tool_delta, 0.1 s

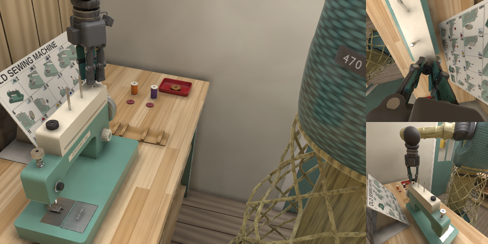R -207 408 766, 0 100 -1, -68 0 73, 22. Base. Camera 694, 5 58 81, 100 -9 0

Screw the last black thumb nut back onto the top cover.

R502499503499500500491 B500500500
